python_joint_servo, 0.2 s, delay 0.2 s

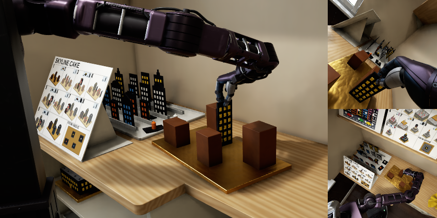R joints 115 120 -128 55 144 -74 -104, 174 -604 154, 24 10 -96, 87 41 26, 1, tips 13 32 105, 20 46 105, 6 45 106, -8 35 49, -18 34 45. Torso joints 772. Base. Camera -835 -284 486, 94 -13 -31, -16 -98 -8
arm.servo_j([2.000, 2.087, -2.231, 0.962, 2.516, -1.285, -1.819])
arm.gripper.move(0.001)
arm.move_thumb(0.013, 0.032, 0.105)
arm.move_index(0.020, 0.046, 0.105)
arm.move_middle(0.006, 0.045, 0.106)
arm.move_ring(-0.008, 0.035, 0.049)
arm.move_little(-0.018, 0.034, 0.045)
torso.move(0.772)
base.move(0.000, 0.000, 0.000)

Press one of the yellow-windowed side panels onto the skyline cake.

arm.servo_j([2.002, 2.084, -2.234, 0.977, 2.514, -1.272, -1.809])
arm.gripper.move(0.000)
arm.move_thumb(0.013, 0.040, 0.103)
arm.move_index(0.020, 0.044, 0.104)
arm.move_middle(0.005, 0.040, 0.103)
